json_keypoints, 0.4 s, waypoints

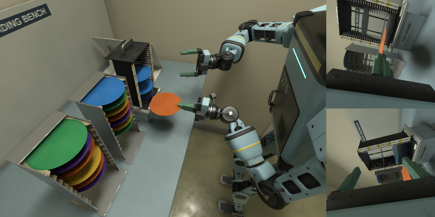R 505 -141 260, 93 37 0, 0 -1 -100, 110. L 469 43 166, 100 0 0, 0 0 -100, 0. Base. Camera 361 543 694, 24 -64 -73, -95 -31 -4
{"right": {"points": [393.4, -185.6, 260.4, 504.9, -140.9, 325.3, 504.9, -141.6, 195.3]}, "left": {"points": [349.2, 42.9, 165.9, 469.2, 42.6, 155.7, 469.2, 42.6, 175.7]}, "base": [0.0, 0.0, 0.000]}

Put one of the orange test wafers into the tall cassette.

{"right": {"points": [393.2, -185.7, 260.2, 504.6, -141.0, 325.0, 504.7, -141.6, 195.0]}, "left": {"points": [381.1, -19.1, 178.0, 501.1, -19.3, 168.0, 501.1, -19.3, 188.0]}}
